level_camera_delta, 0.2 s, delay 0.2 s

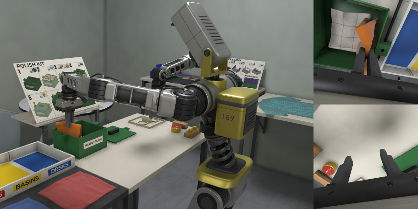R 21 462 1435, 0 100 0, -86 0 -51, 60. L -374 470 1276, -3 100 2, -56 0 -83, 7. Base. Camera 610, 1 27 96, 100 -4 0

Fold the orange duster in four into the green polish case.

R500500500 L500499500500500500499
